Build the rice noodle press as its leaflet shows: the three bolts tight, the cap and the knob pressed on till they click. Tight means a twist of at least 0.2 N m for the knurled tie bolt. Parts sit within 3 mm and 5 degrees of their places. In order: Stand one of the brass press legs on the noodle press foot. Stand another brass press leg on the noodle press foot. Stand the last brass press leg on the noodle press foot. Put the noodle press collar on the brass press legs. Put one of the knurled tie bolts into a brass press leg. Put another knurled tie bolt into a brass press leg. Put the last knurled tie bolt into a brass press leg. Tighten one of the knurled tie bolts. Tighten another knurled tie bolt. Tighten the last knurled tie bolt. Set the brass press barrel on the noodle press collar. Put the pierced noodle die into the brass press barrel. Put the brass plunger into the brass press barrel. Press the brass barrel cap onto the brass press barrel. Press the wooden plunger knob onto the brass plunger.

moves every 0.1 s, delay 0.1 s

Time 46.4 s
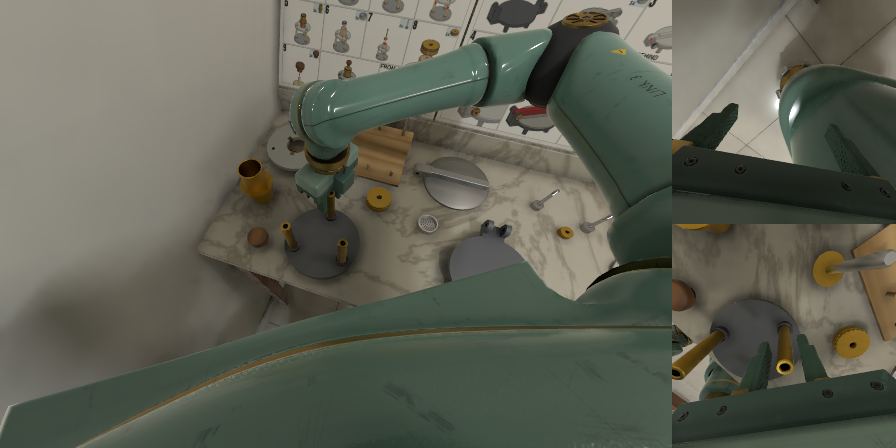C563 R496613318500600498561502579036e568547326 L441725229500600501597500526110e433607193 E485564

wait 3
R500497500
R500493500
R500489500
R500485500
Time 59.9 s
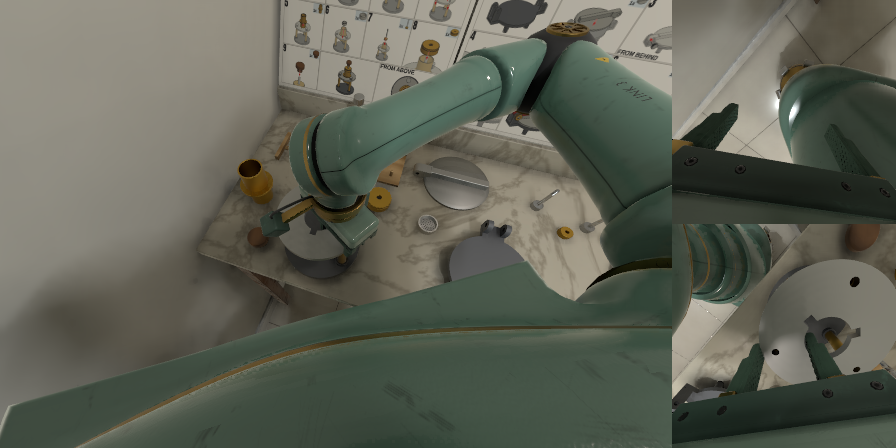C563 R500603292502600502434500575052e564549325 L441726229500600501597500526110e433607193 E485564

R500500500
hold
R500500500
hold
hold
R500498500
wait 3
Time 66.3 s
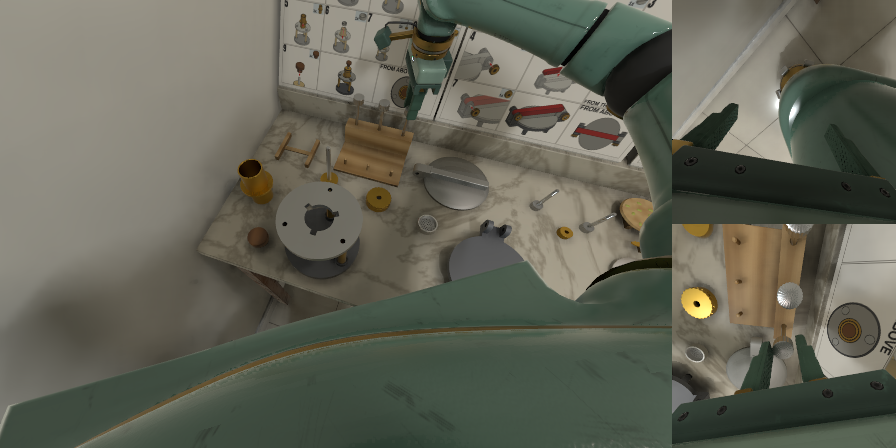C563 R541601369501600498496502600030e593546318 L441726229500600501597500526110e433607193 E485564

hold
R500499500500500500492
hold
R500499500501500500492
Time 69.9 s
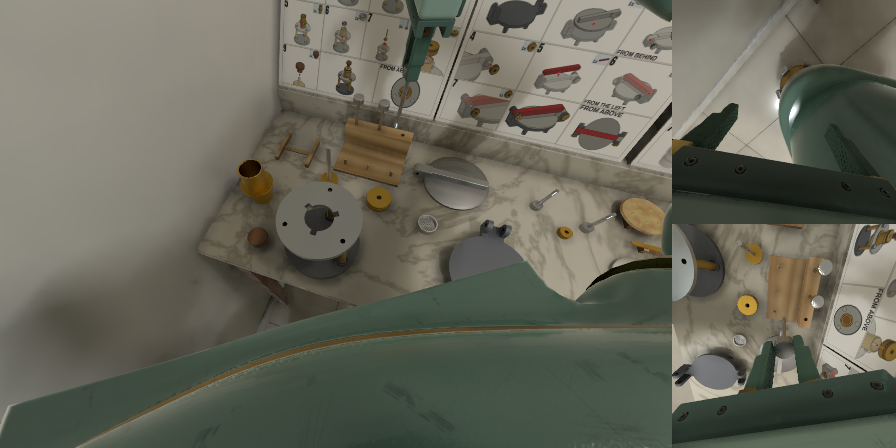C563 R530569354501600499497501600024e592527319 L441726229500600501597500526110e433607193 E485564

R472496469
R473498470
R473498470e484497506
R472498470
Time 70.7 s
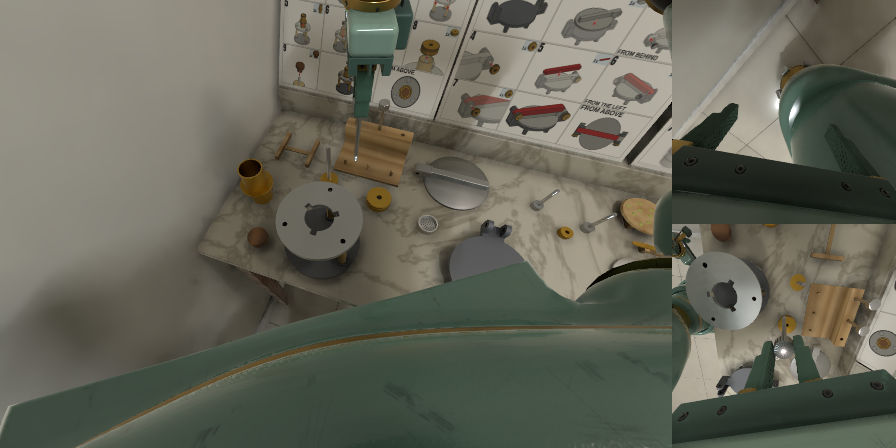C563 R507566329502600499497501600024e579520323 L441725229500600501597500526110e433607193 E485564

R477501474
R482504480
R490507488
R496508495
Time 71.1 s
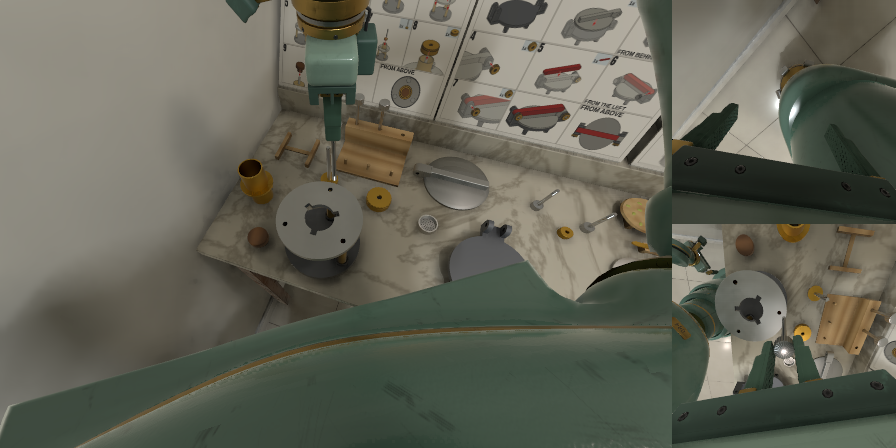C563 R498567319502600498497502600024e570517325 L441726229500600501597500526110e433607193 E485564

R499505498
hold
hold
hold
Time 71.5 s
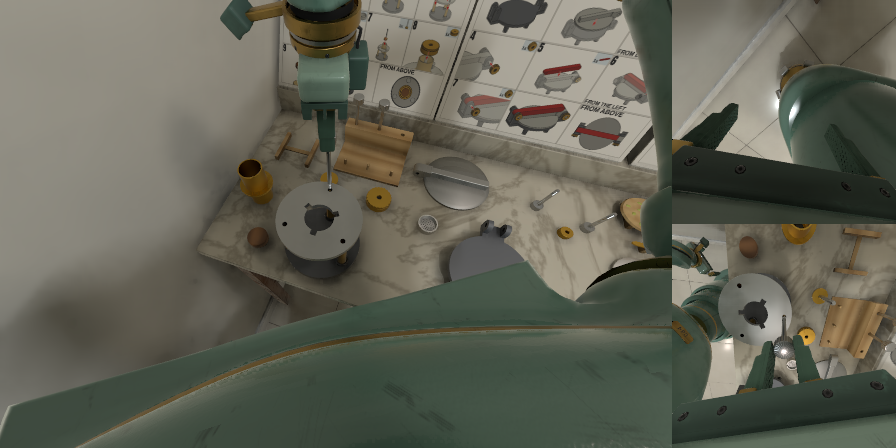C563 R496569317501600498497502600024e568518325 L441725229500600501597500526110e433607193 E485564

hold
R501501501
R501503501
R500504501
R500504500
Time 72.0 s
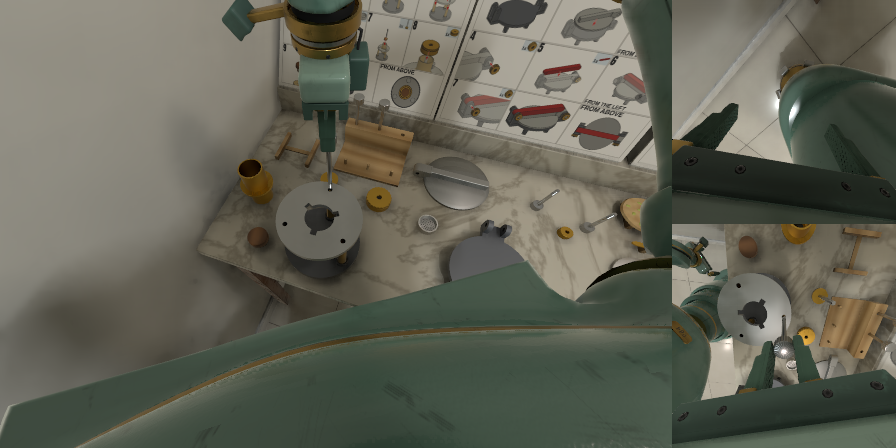C563 R496570317501600498497502600024e569519325 L441726229500600501597500526110e433607193 E485564

R500504499
R501504499
R501504499
R500504500
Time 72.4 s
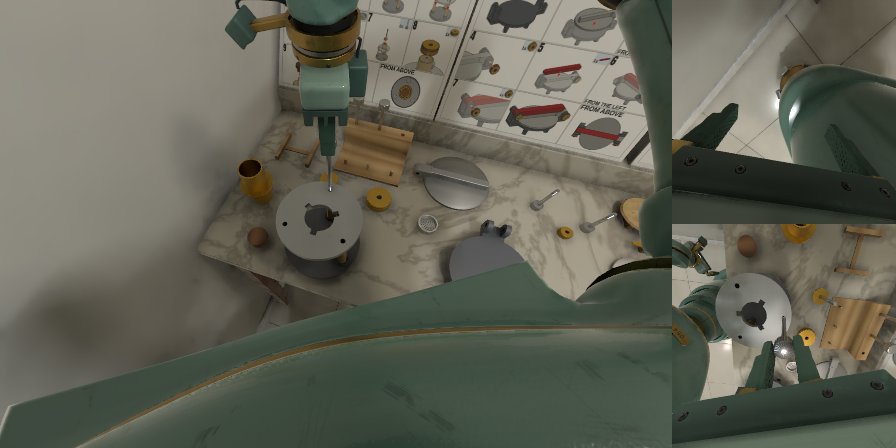C563 R496572317501600498497502600024e569520326 L441726229500600501597500526110e433607193 E485564

R500504500
R500504500
R500504500
R500504500
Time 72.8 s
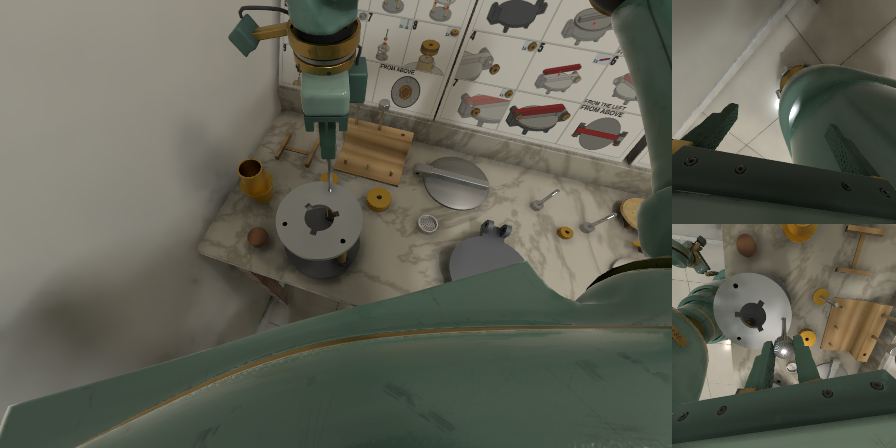C563 R497574317501600498497502600024e569522326 L441726229500600501597500526110e433607193 E485564

R500505499
R500505499
R500505499
R500505499
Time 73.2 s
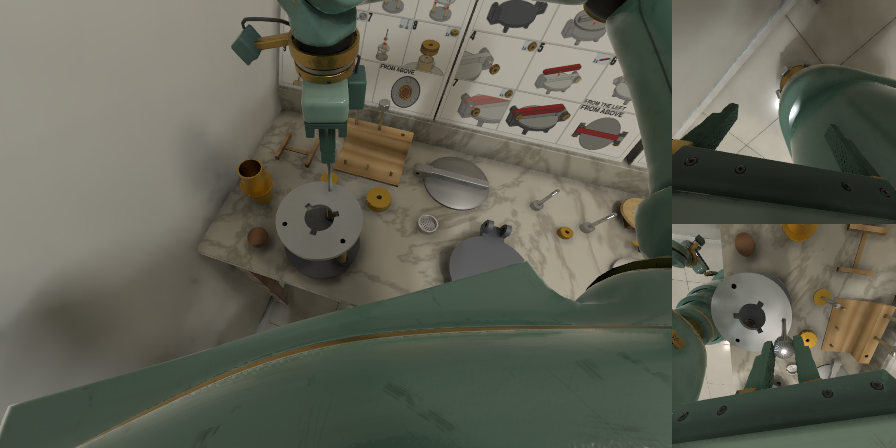C563 R496576317501600498497502600024e569523326 L441726229500600501597500526110e433607193 E485564

R500506499
R500505500
R500505500
R500505500e501508501
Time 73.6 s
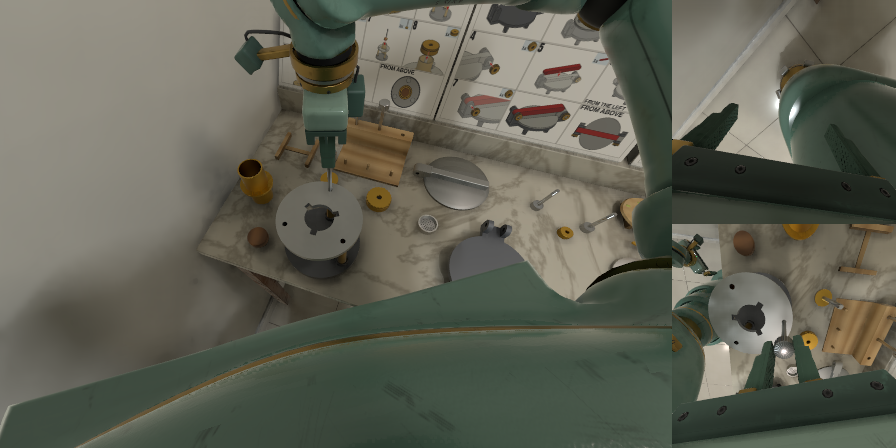C563 R496579317501600498497502600024e569525326 L441725229500600501597500526110e433607193 E485564

R500505500
R501505500
R501505500
R501506500
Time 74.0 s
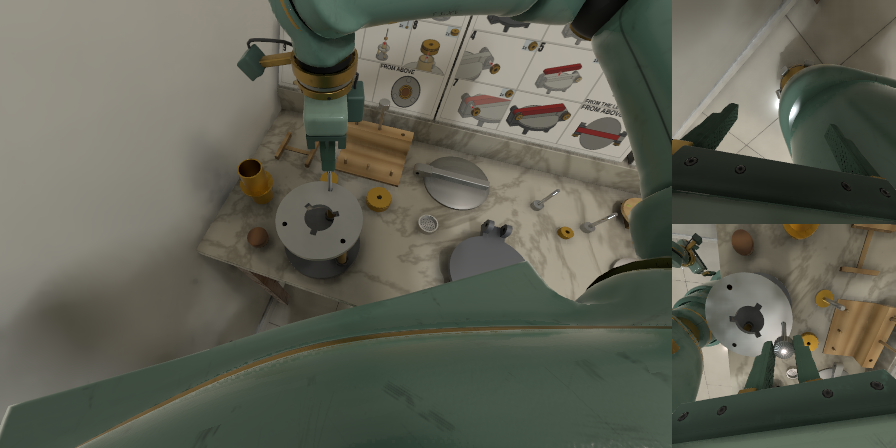C563 R496581317501600498497502600024e569527326 L441725229500600501597500526110e433607192 E485564

R500506500
R500505500
R500505500
R500505499
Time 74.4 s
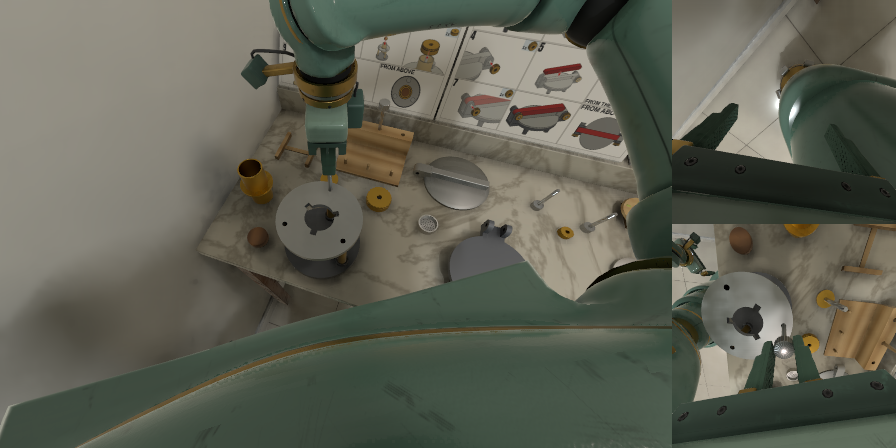C563 R497584317501600498497502600024e569530327 L441725229500600501597500526110e433607192 E485564

R500505499
R500505499
R500505500
R500505500
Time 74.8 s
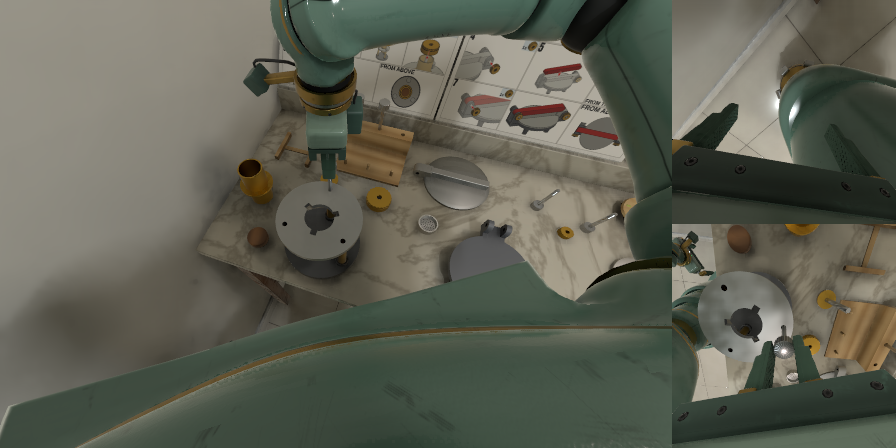C563 R496586317501600498497502600024e569531327 L441725229500600501597500526110e433607192 E485564

R500505500
R500505500
R500503499
hold
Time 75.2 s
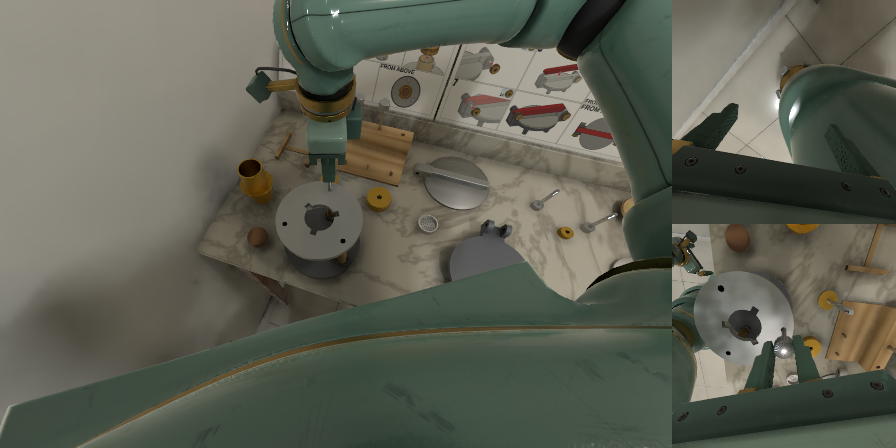C563 R496588317501600498497502600024e569533327 L441725229500600501597500526110e433607192 E485564

hold
hold
R500501500
R500503500
R500505500
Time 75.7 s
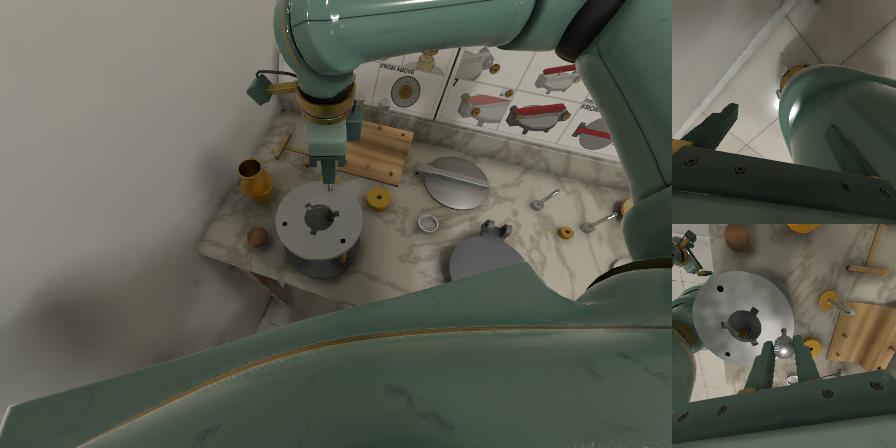C563 R496589317501600498497502600024e569533327 L441725229500600501597500526110e433607192 E485564

R500505500
R501505500
R501505500
R500505500
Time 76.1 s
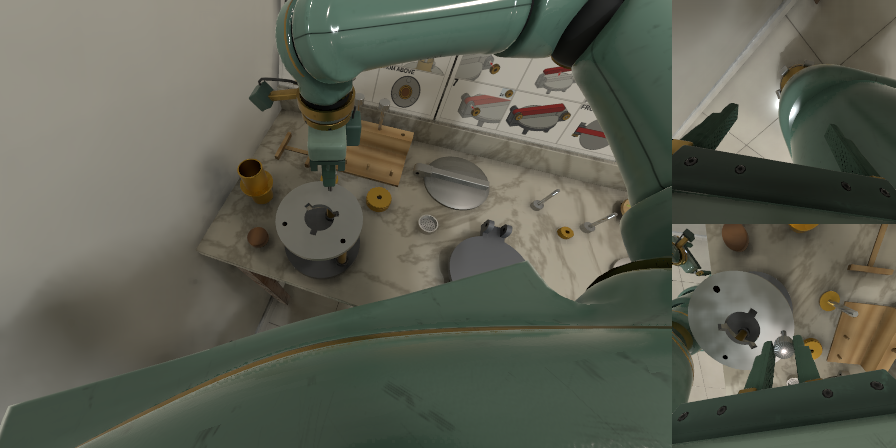C563 R497591317501600498497502600024e569535327 L441725229500600501597500526110e433607192 E485564

R500505500
R500505500
R501506500
R501506500
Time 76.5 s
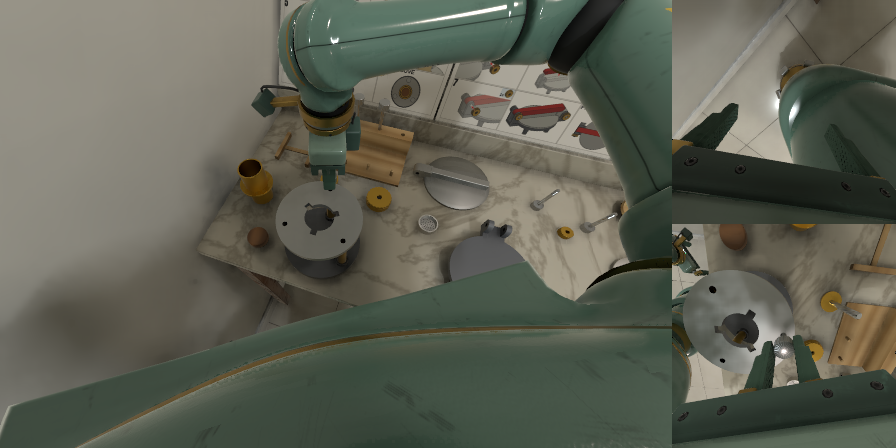C563 R496594317501600498497502600024e569536327 L441725229500600501597500526110e433607192 E485564

R500505500
R500505500
R500505500
R501504500
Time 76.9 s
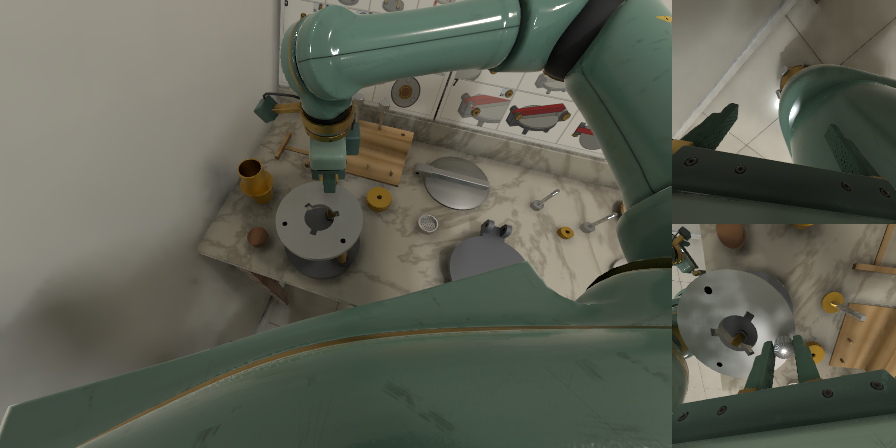C563 R497596317501600498497502600024e569538326 L441725229500600501597500526110e433607192 E485564

R500503500
R500503500
R500503500
R500502500
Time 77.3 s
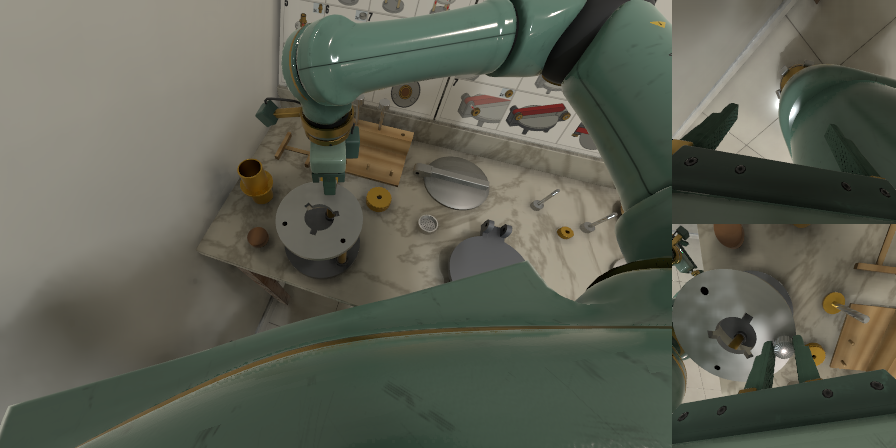C563 R497598317501600498497502600024e569540326 L441725229500600501597500526110e433607192 E485564

R500502500
hold
R501502500
hold
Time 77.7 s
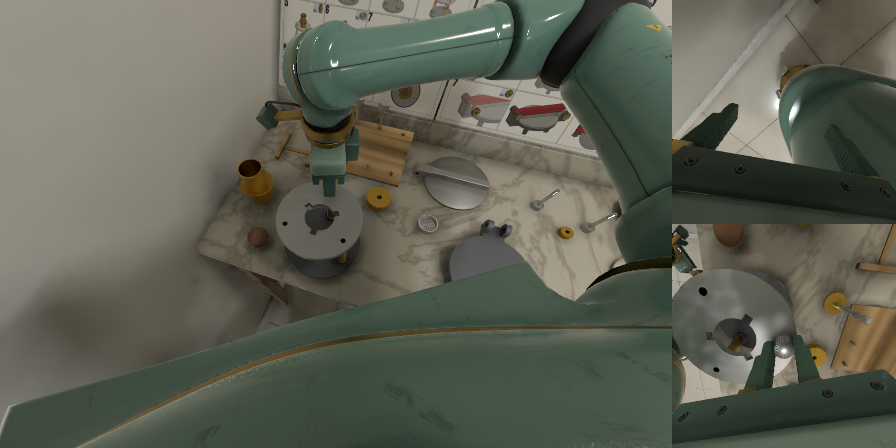C563 R497599317501600498497502600024e569540326 L441725229500600501597500526110e433607192 E485564

R500499500
R501499500
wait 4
R501500500500500500518
hold
hold
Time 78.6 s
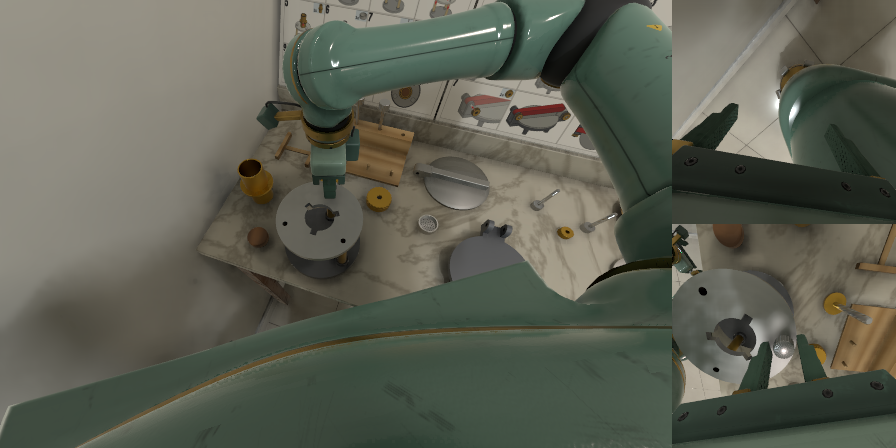C563 R497599317501600498497502600042e569540326 L441725229500600501597500526110e433607192 E485564

R500499500
hold
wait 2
R500495500
R500489500
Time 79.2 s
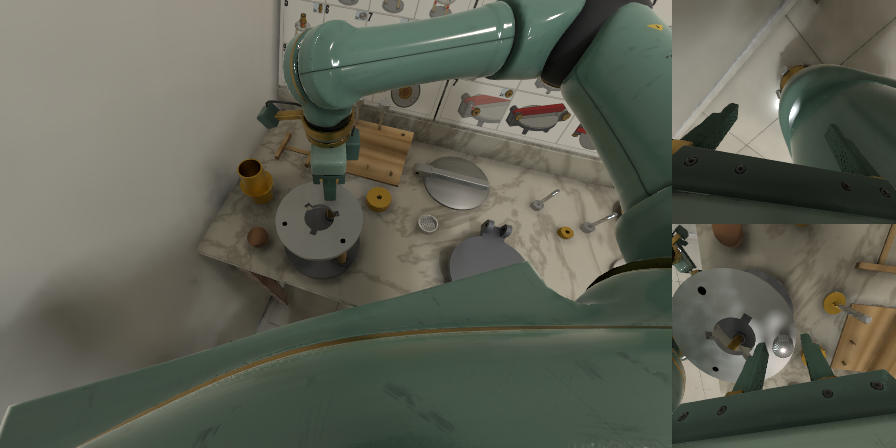C563 R497598317501600498497502600042e569540326 L441725229500600501597500526110e433607192 E485564

R501481501
R504476505
R510482517
R516490530
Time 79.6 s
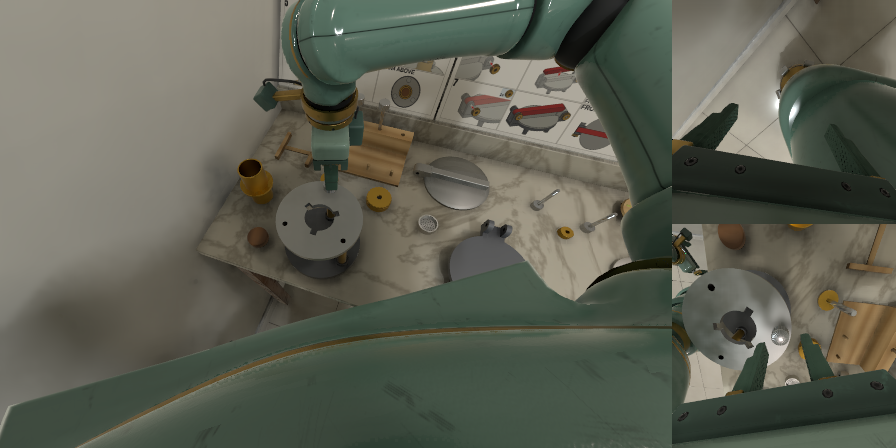C563 R499590321501600498496502600042e571534326 L441725229500600501597500526110e433607193 E485564

R520497537
R521500538
R521500538
R522500539
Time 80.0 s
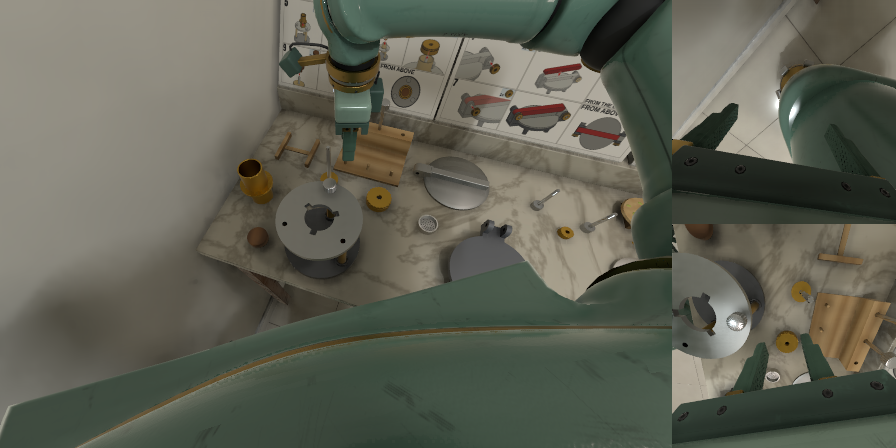C563 R506590334501600498497502600042e577535325 L441725229500600501597500526110e432607192 E485564

R522500539
R521499538
R520499538
R520500538
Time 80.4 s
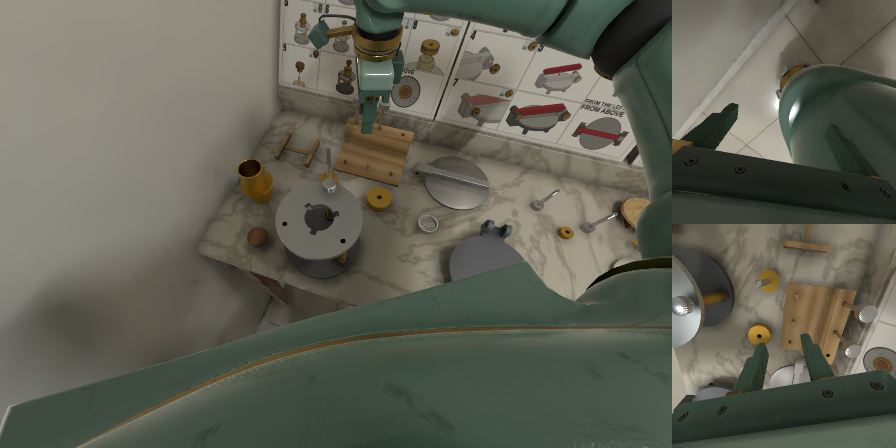C563 R515590351501600497497503600042e582536324 L441725229500600501597500526110e432607192 E485564

R520500539
R520500539
R519504537
R517510533
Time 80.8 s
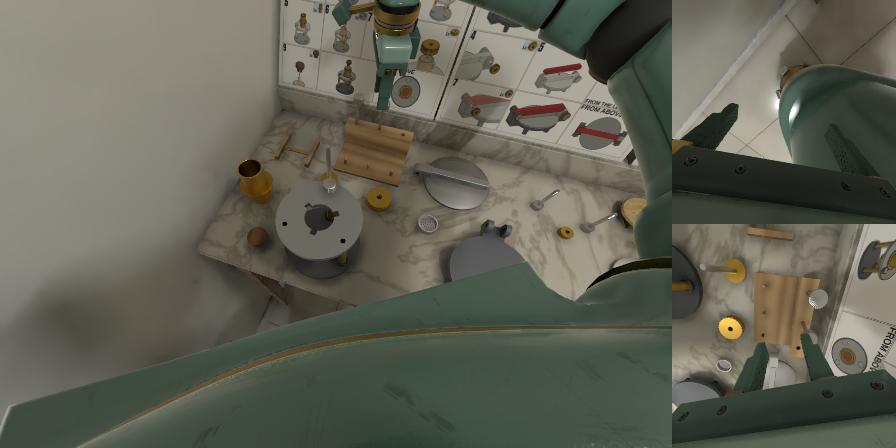C563 R523590367501600497497503600042e582538324 L441725229500600501597500526110e432607192 E485564

R511520521
R504525508
R500522501
R500515500
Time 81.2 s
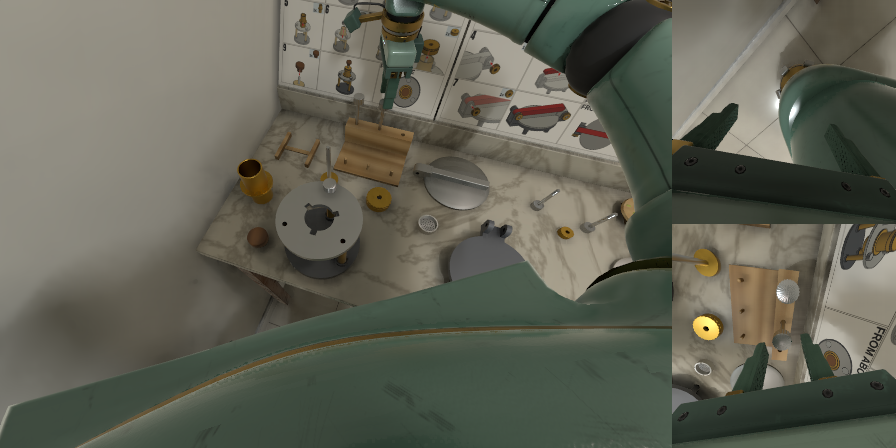C563 R527598374501600497497503600042e579542324 L441725229500600501597500526110e432607192 E485564

R500507500
hold
R499500499
hold
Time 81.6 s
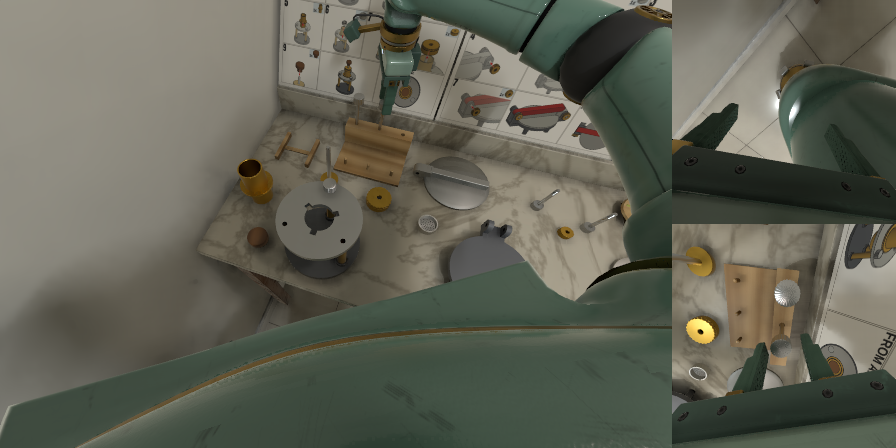C563 R527601374501600498497502600042e579544324 L441725229500600501597500526110e432607192 E485564

hold
hold
R500499498500500500492
R500499497
hold
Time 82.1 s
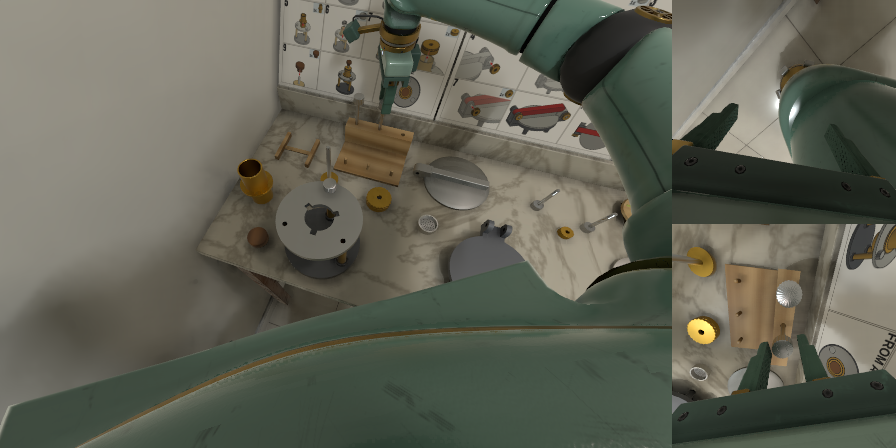C563 R527601374501600498497502600034e579544324 L441725229500600501597500526110e433607192 E485564

R500499499
R500499499500500500492
hold
R500500500500500500492
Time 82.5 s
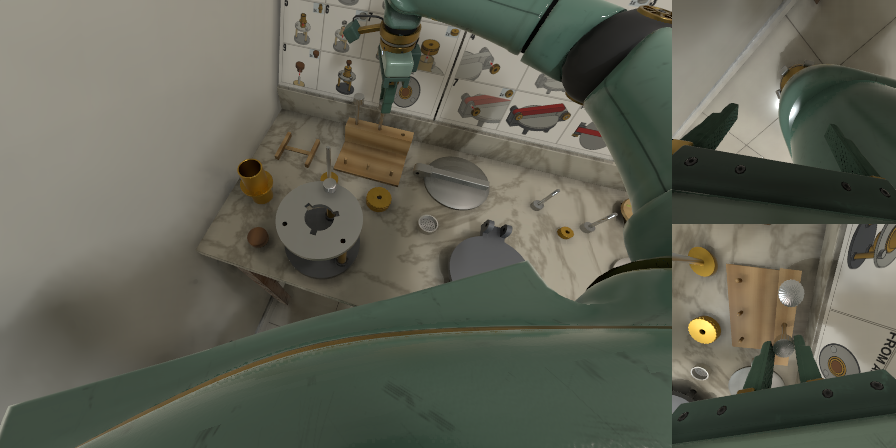C563 R527601373501600498497502600026e580544324 L441725229500600501597500526110e433607192 E485564

hold
hold
hold
R500495499500500500492
R500489499
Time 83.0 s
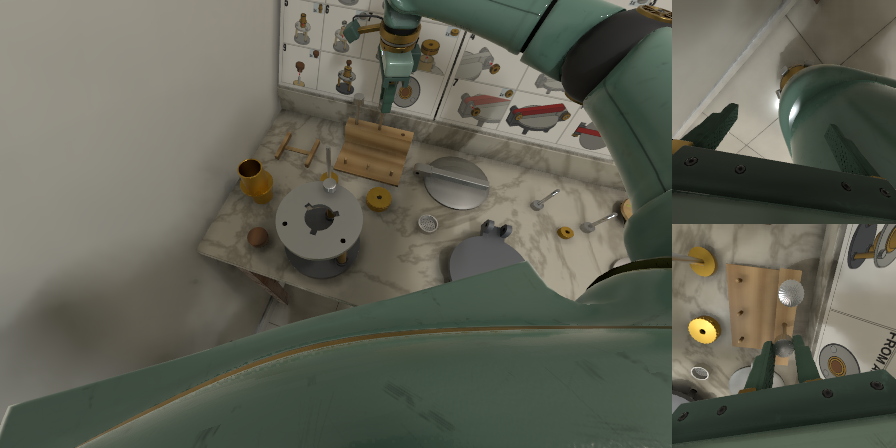C563 R527601374501600498497502600024e580544324 L441725229500600501597500526110e432607192 E485564

R500480500
R500473500
R500466499
R500461499
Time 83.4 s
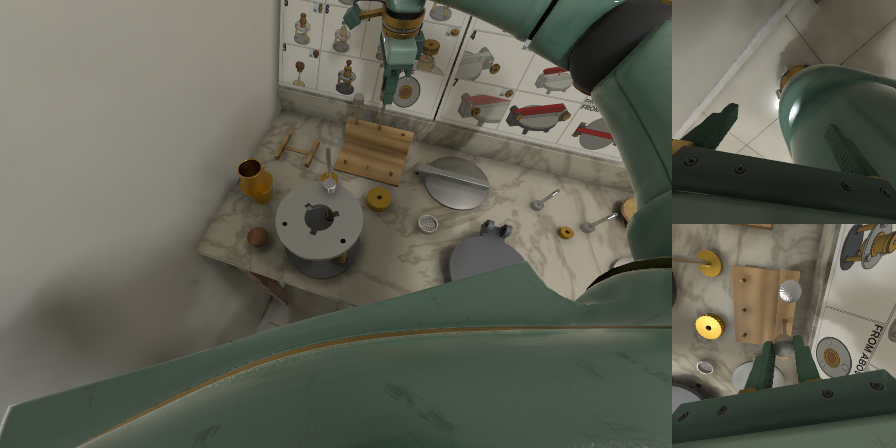C563 R527594373501600498497502600024e580541324 L441725229500600501597500526110e433607192 E485564

R499458499
R497459498500500500500
R495462492
R494466484
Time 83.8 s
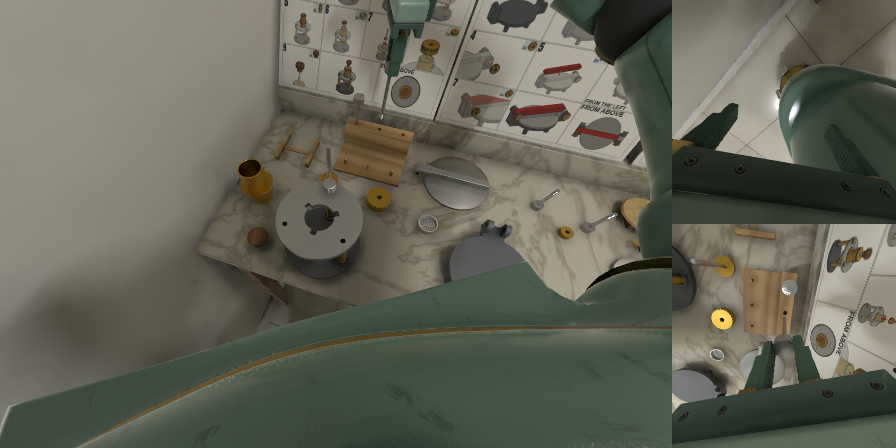C563 R526577373501600498497502600024e580531324 L441725229500600501597500526110e432607192 E485564

R493473474
R491480468
R490488463
R489493461
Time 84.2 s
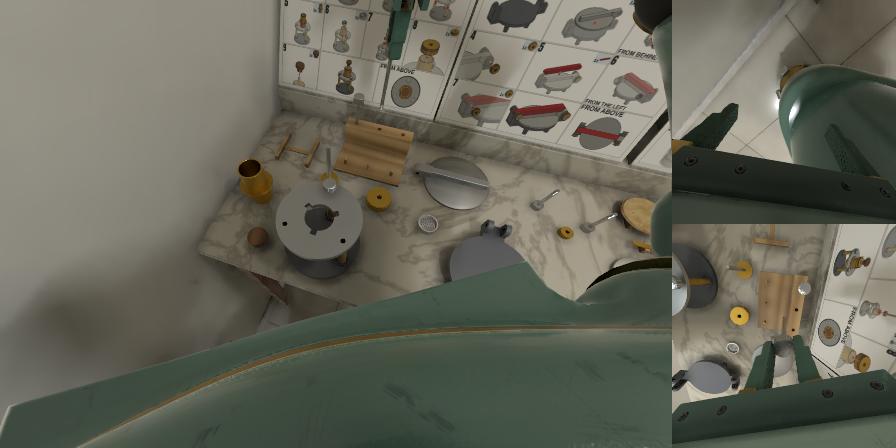C563 R523566364501600499497501600024e582524323 L441725229500600501597500526110e432607192 E485564

R489497460
R489498459
R489499459
R489500459
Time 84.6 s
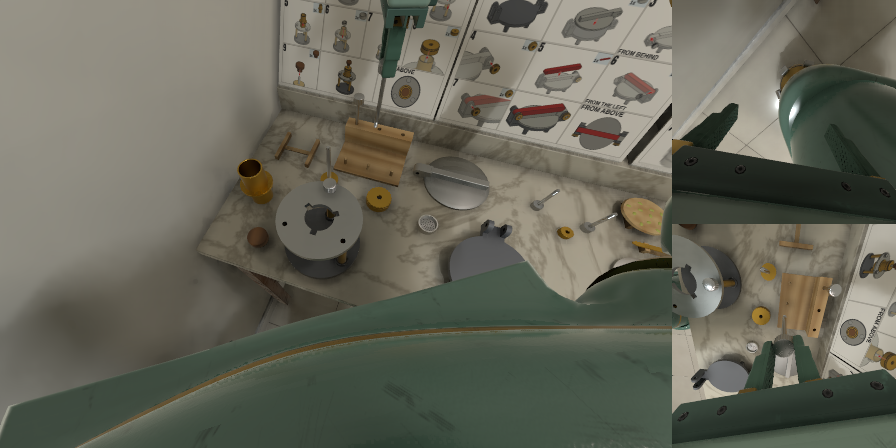C563 R519564347501600499496501600024e586520321 L441725229500600501597500526110e432607192 E485564

R488501460
R487501460e496497501
R487501460
R488501459
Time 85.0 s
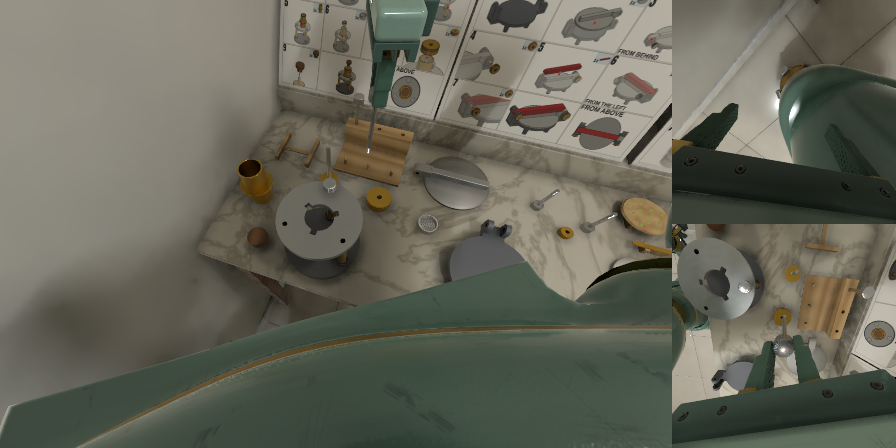C563 R514564331501600499497501600024e586518321 L441725229500600501597500526110e432607192 E485564

R488500459
R488499459
R488499460
R488500460
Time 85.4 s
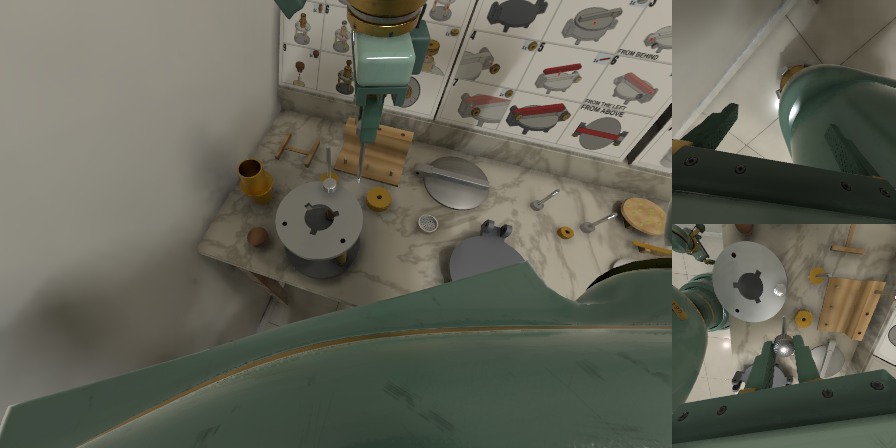C563 R509564312501600499497501600024e580513321 L441725229500600501597500526110e432607192 E485564

R488500460
R488501461
R490505467
R493508474e483502504
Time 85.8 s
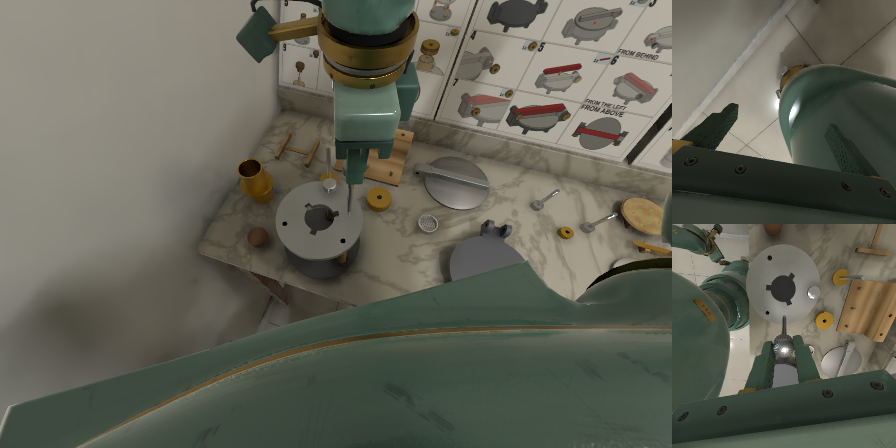C563 R504565296501600499497501600024e571508322 L441725229500600501597500526110e433607192 E485564

R496510485
R498510494
R500506499
hold
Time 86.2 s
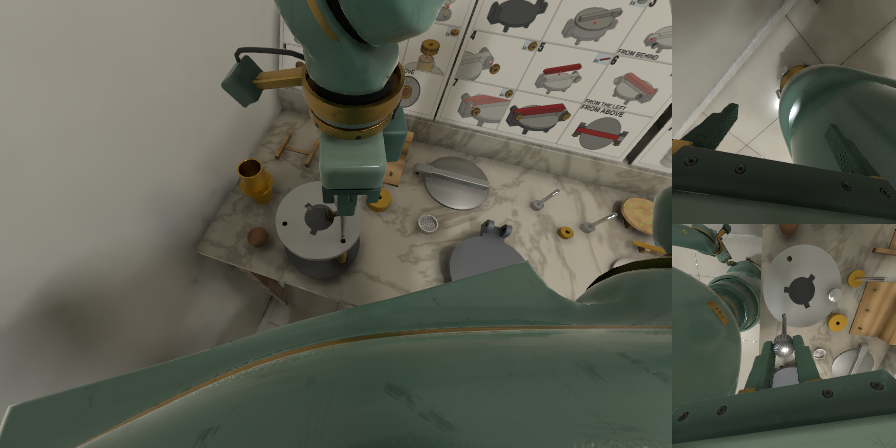C563 R502568291501600498497502600024e567510323 L441725229500600501597500526110e433607192 E485564

R500500500
hold
hold
R501501499
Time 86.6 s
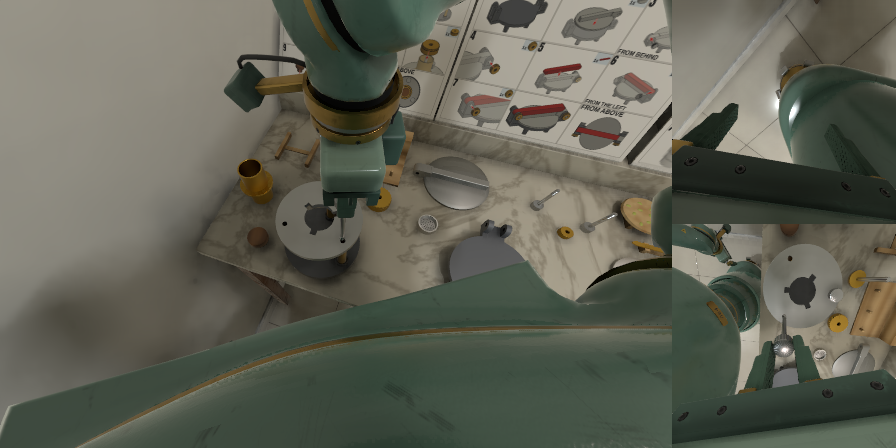C563 R502569291501600498497502600024e567511323 L441725229500600501597500526110e433607192 E485564

R502502499
R501503499
R500502500
R500501500
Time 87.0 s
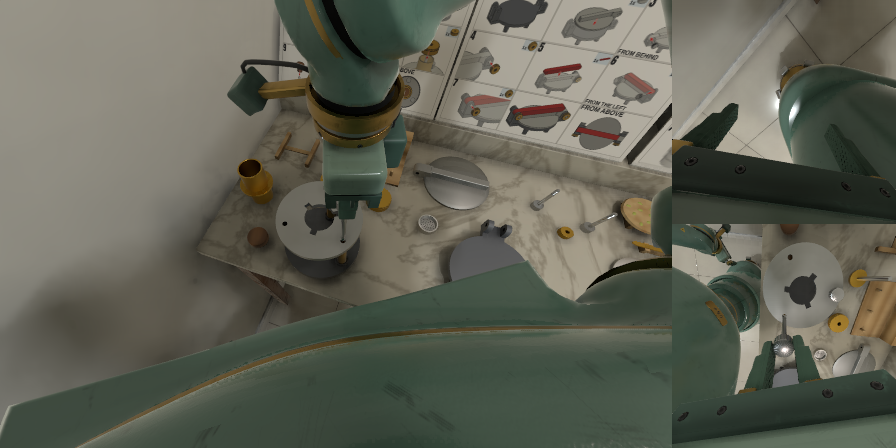C563 R503570291501600498496502600024e568511324 L441725229500600501597500526110e432607192 E485564

hold
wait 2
R500500499
R500501499
R500502499
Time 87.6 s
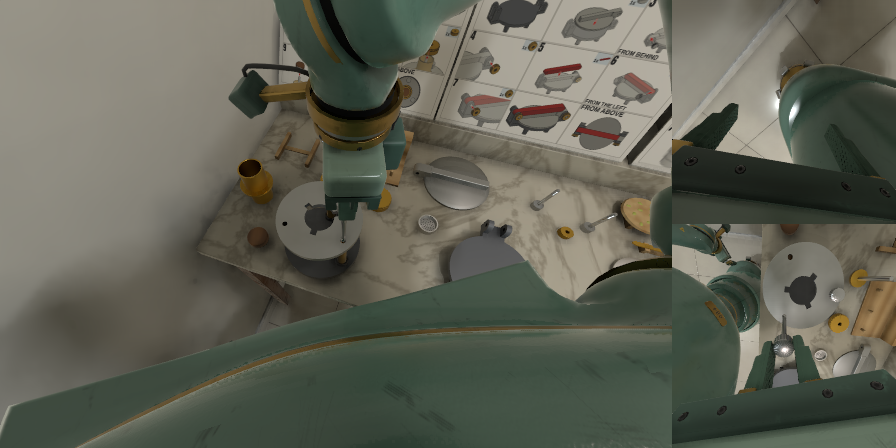C563 R503571291501600498496502600024e568512324 L441725229500600501597500526110e433607192 E485564

R500502499
R500503500
R500503500
R500504499
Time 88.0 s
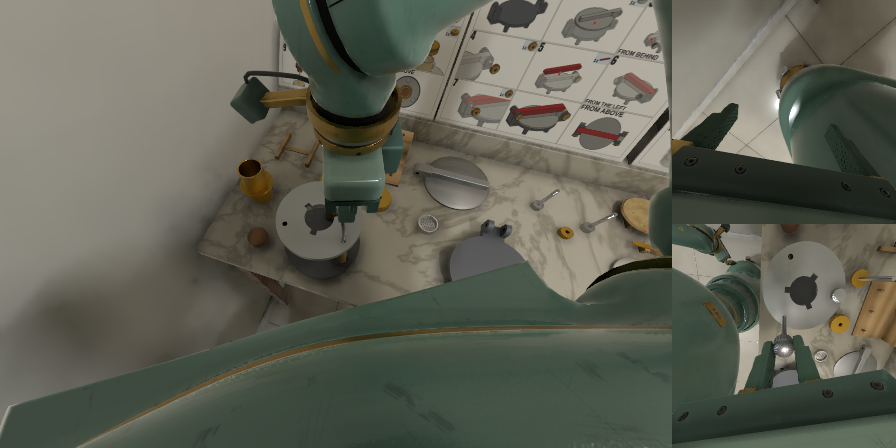C563 R503572291501600498496502600024e567512324 L441725229500600501597500526110e433607192 E485564

R500504499
R500504500
R500504500
R501504499
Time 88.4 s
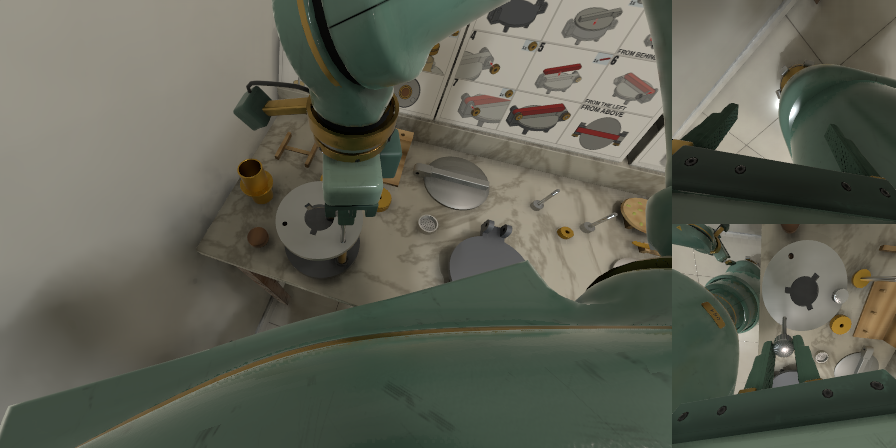C563 R503574291501600498497502600024e567514324 L441725229500600501597500526110e433607192 E485564

R501504499
R500504500
R500505500
R500505499
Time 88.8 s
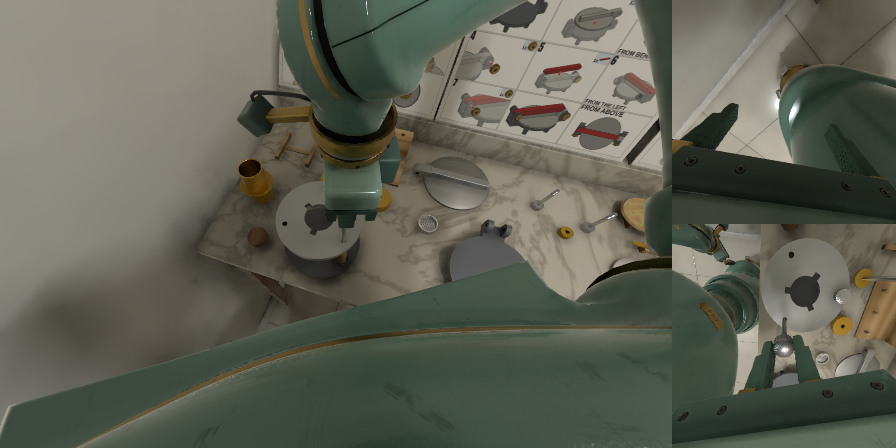C563 R503576291501600498497502600024e567515325 L441725229500600501597500526110e432607192 E485564

R500505499
R500505500
R500505500
R501505500
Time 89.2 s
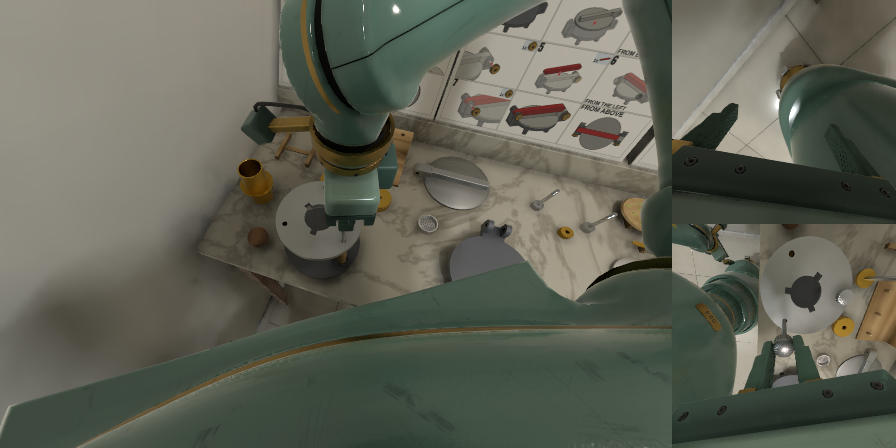C563 R503579291501600498496502600024e566517325 L441725229500600501597500526110e433607192 E485564

R501506499
R500506499
R500505499
R500504499
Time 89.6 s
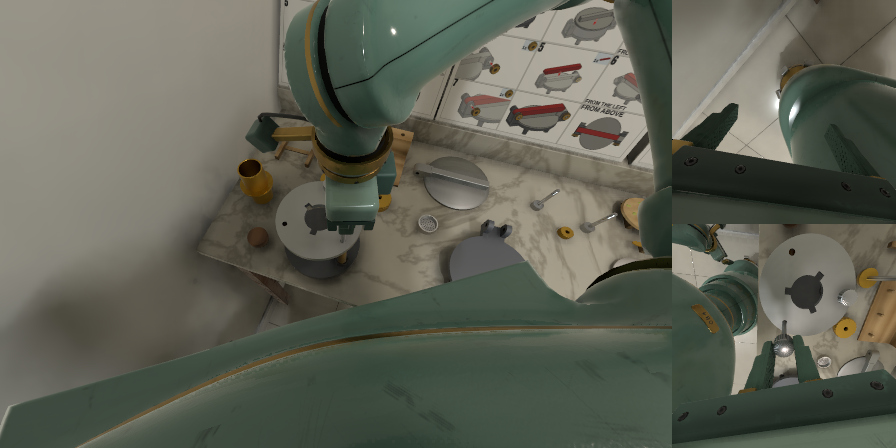C563 R503581290501600498497502600024e566519326 L441725229500600501597500526110e433607192 E485564

R500504499
R500505500
R500506500
R500506500
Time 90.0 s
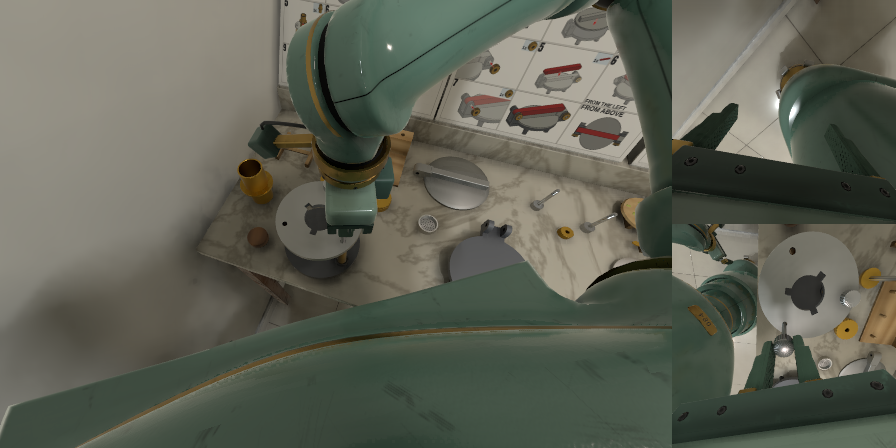C563 R503584290501600498497502600024e566521326 L441725229500600501597500526110e433607192 E485564

R500506499
R500506499
R500506499
R500505500
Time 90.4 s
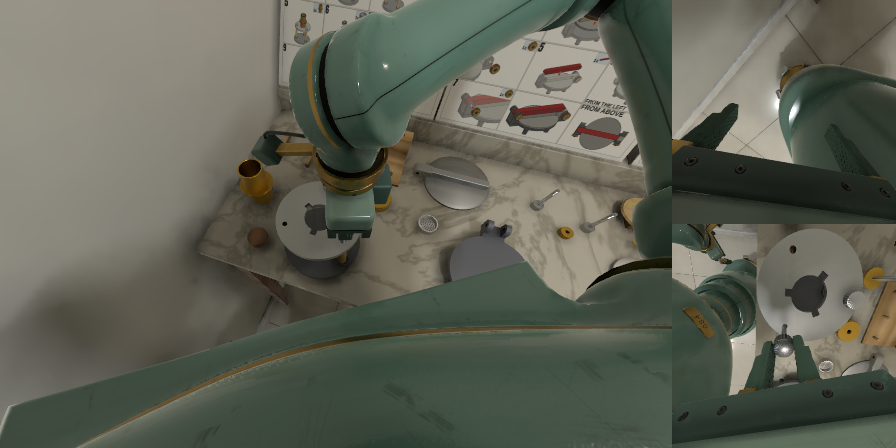C563 R503586290501600498497502600024e566523326 L441725229500600501597500526110e433607192 E485564

R500505500
R500505500
R501506499
R501506499
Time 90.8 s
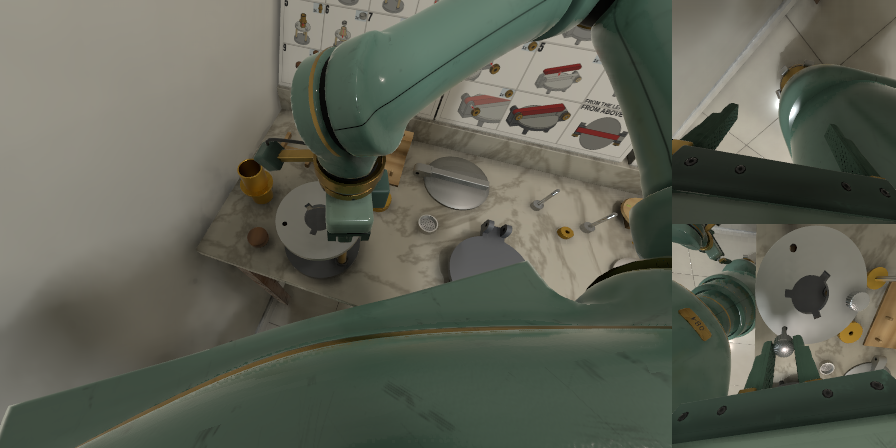C563 R503588291501600498497502600024e565525326 L441725229500600501597500526110e433607192 E485564

R500505500
R500505500
R500505500
R500505500e499508500
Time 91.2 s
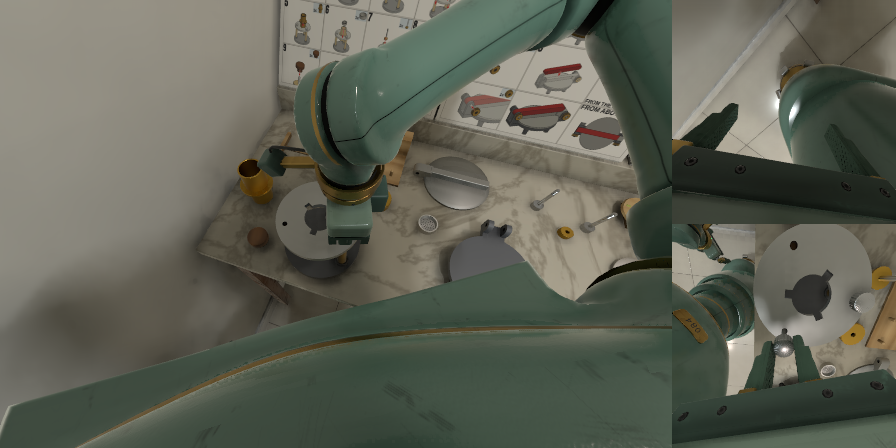C563 R503591291501600498496502600024e565527327 L441725229500600501597500526110e433607192 E485564

R500505499
R500505499
R500505499
R500505499
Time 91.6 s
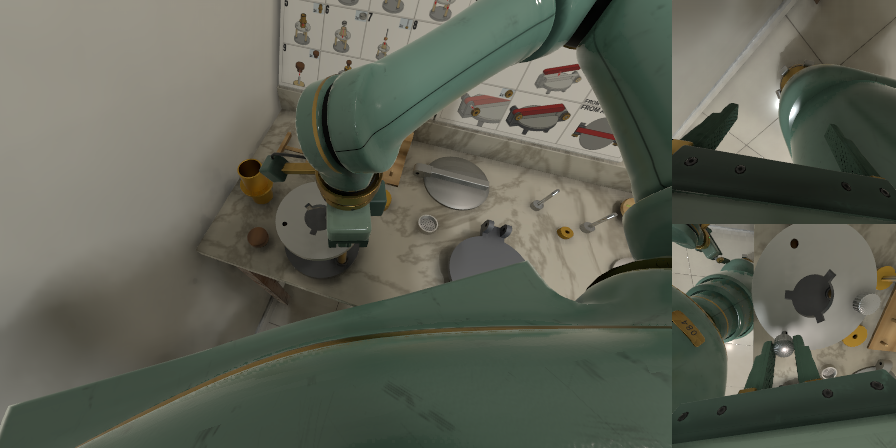C563 R503594290501600498497502600024e565529327 L441725229500600501597500526110e433607193 E485564

R501506499
R501506499
R500505499
R500505499
